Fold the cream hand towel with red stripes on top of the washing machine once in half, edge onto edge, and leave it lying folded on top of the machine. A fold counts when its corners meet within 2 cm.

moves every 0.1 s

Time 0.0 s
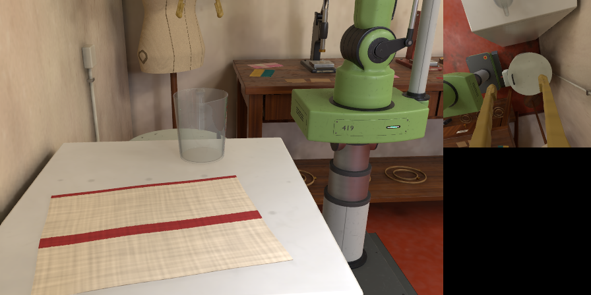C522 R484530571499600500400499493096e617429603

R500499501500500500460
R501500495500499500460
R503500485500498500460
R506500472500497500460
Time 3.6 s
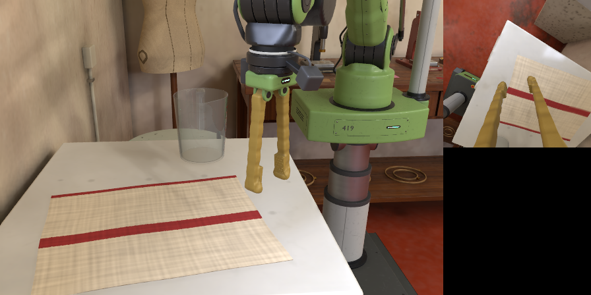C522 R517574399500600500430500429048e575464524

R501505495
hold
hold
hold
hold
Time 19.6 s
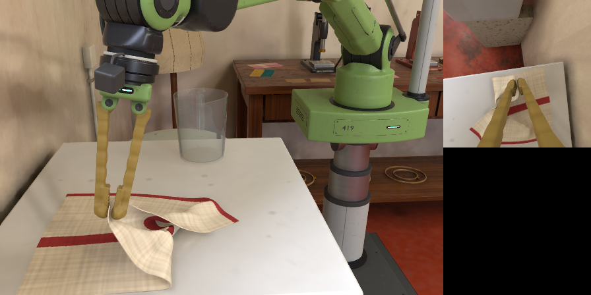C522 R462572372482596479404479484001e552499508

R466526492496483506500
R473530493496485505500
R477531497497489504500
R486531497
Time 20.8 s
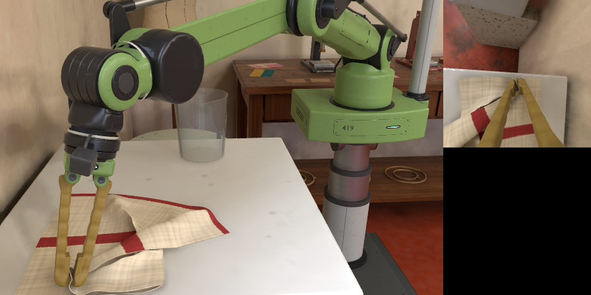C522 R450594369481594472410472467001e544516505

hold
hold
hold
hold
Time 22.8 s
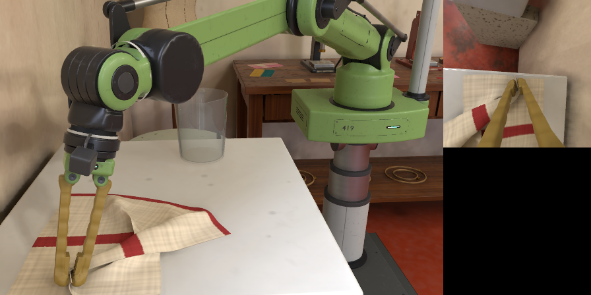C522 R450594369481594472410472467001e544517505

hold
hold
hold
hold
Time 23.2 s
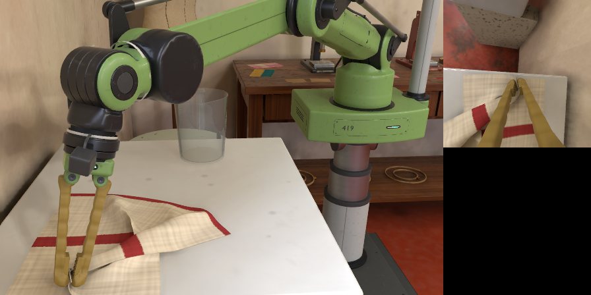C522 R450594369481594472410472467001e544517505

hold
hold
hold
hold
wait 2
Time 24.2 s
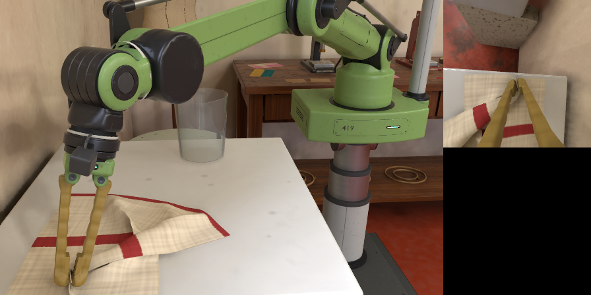C522 R450594369481594472410472467001e544516505

hold
hold
hold
hold
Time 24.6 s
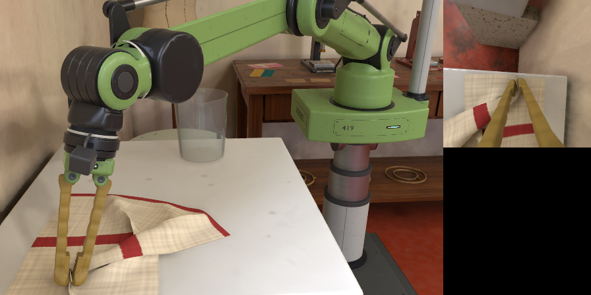C522 R450594369481594472410472467001e544517505

hold
hold
hold
hold
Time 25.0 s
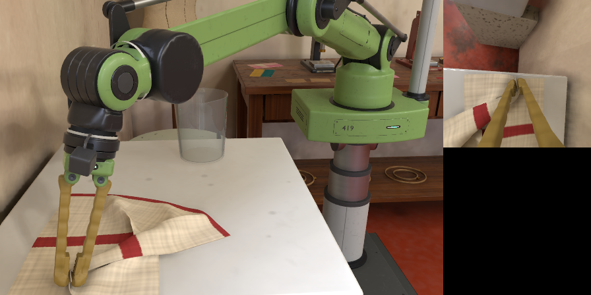C522 R450594369481594472410472467002e544517505

R498490501499500501500
R496481500498501501500
R494475500497502501500
R492475500496502502500
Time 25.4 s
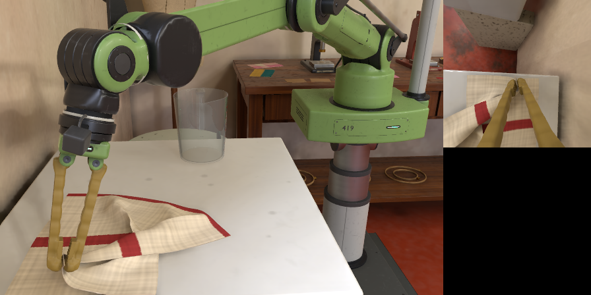C522 R448588368480593470410471469001e544514506

R489477500495502503500
R486482499494503504500
R484498498495503503500
R486512499496502502500
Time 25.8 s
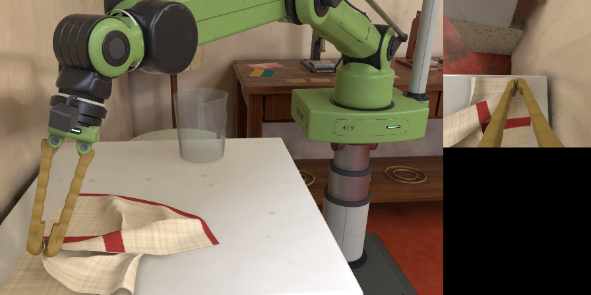C522 R442583368474590465410464475001e543511508

R488522499497501501500
R492522500498501501500
R494521500499501501500
R496517500
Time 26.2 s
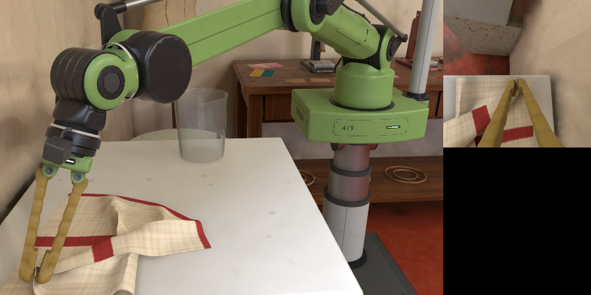C522 R439591367473589463410463477001e542515508

R498509501
hold
hold
R499500500
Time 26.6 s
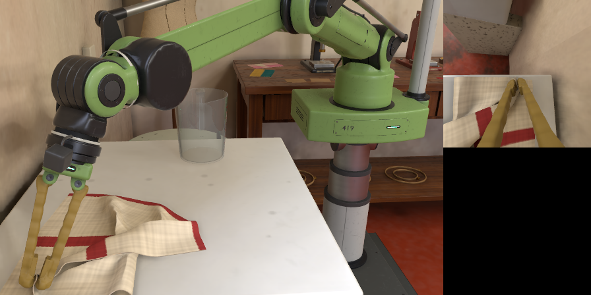C522 R439594367472589463410462477001e541516507

hold
hold
hold
hold
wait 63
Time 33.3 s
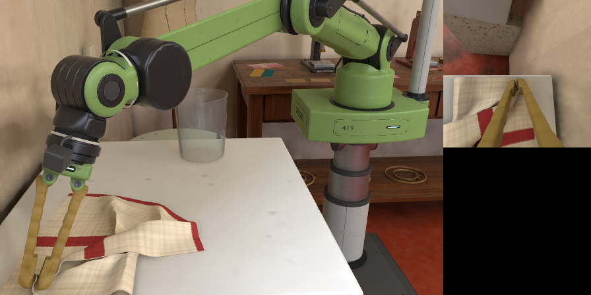C522 R439594367472589463410463477001e541516507

R497500501500500500530
R494499500
R492498500
R493494500
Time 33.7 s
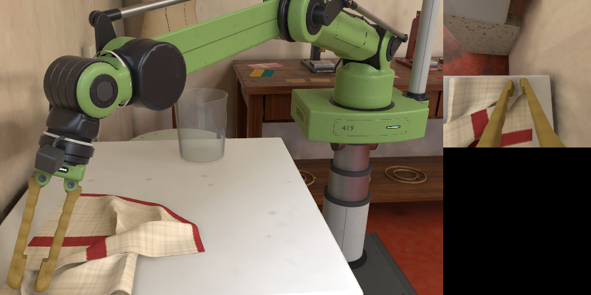C522 R437594367473589463410463477014e540520507

R494486501
R498478503
R506470506500501499500
R513467508501503498500
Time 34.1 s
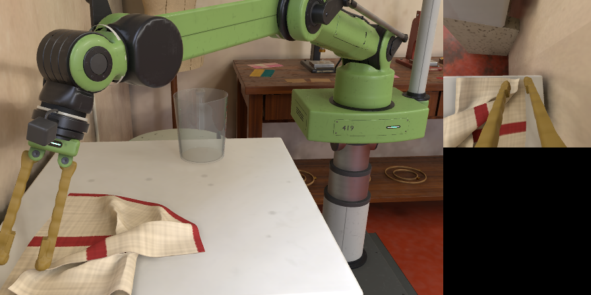C522 R437584368473589464409464478032e540519507

R515477509502504497500
R514489513503504497500
R514494516503504496500
R514496515503505496500
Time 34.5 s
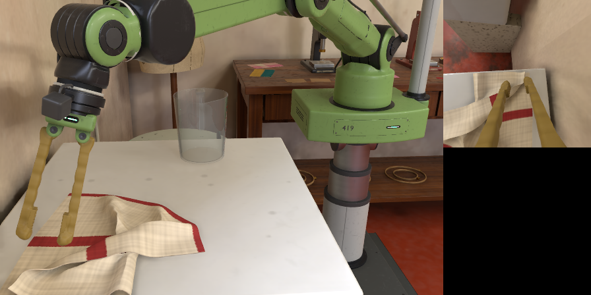C522 R442580372475591468407468482032e543507510

R517496518504506495500
R522497524506508493500
R523499526507510491500
R521502524508512490500
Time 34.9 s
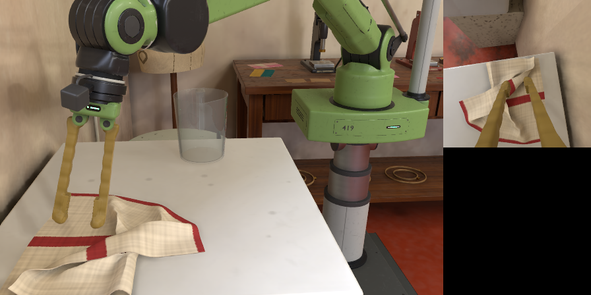C522 R452579382482596479402480493032e547497513

R518506521509512489500
R517508520509512489500
R515508518508511490500
R512507515506509492500
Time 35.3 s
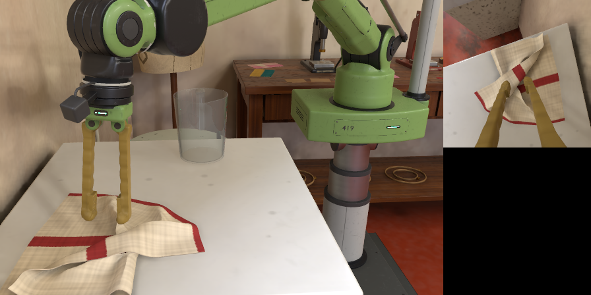C522 R459583390493599492401494508032e546499512

R507505509504505494500
R502501504502502497500
hold
R500498501
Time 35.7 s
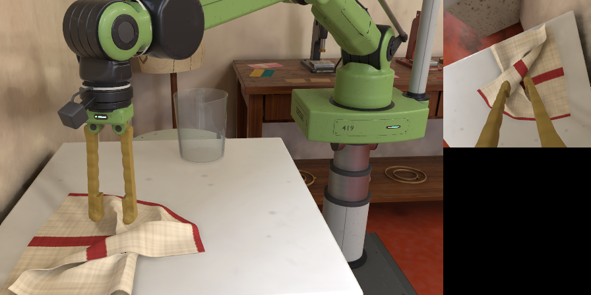C522 R460584392496600494401497511032e546501512

R500499501
R502503500501500499500
R504509498502500498500
R505517497503500498500
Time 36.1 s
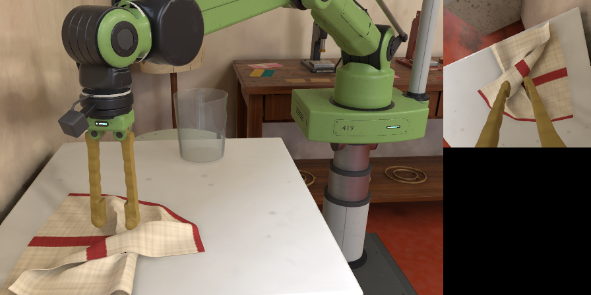C522 R461587391498600497401499511032e545503511

R504521498504500498500
R502520500503500498500
R500517500
R500510501
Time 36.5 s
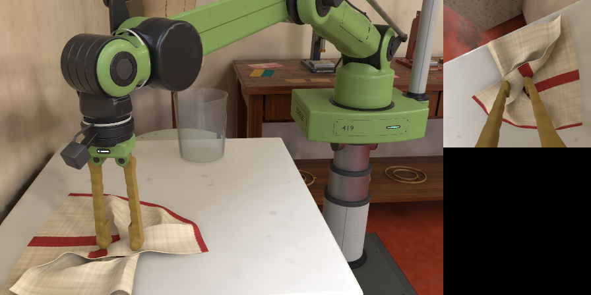C522 R462594391500600500401500511032e544511508

hold
hold
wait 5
R500500501
R500501501
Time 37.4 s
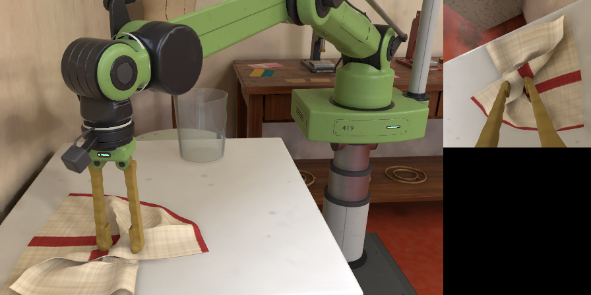C522 R462596391500600500401500511032e544511507

hold
R499501501
hold
hold
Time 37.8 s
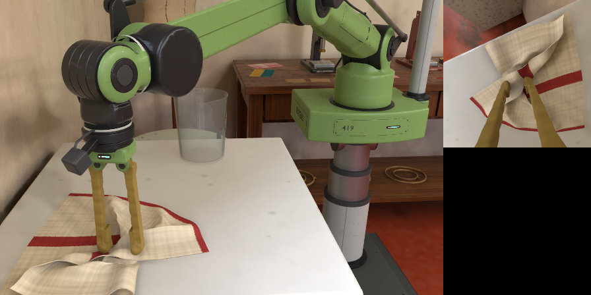C522 R462596391500600500401500511032e544511507

hold
hold
hold
R500500500
hold
R500501501
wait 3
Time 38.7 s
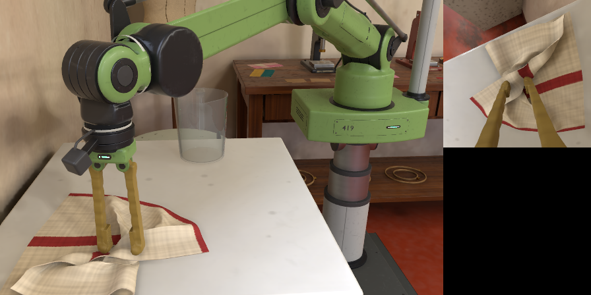C522 R462596391500600500401500511032e544511507

R501500501
R508500501
R518500502
R529500504
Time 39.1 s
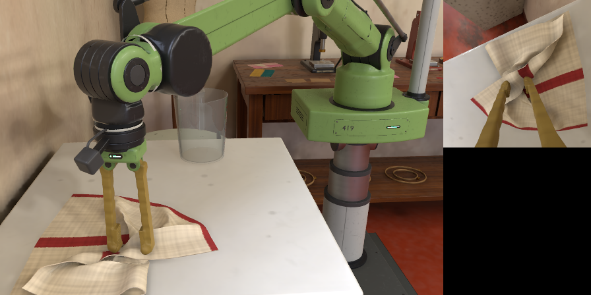C522 R467596391500600500401500511032e546507508

R535500505
R539500505
R540500504
R540500505
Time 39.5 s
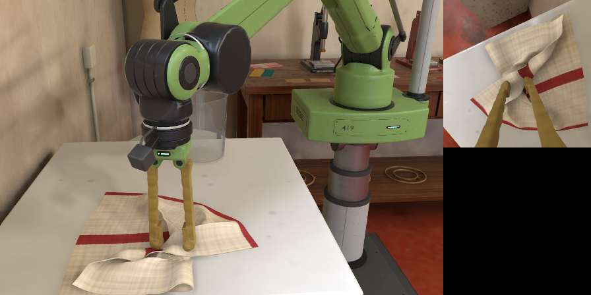C522 R483596393500600499401500511032e554492511

R541500505
R541500505
R540500505
R540500505
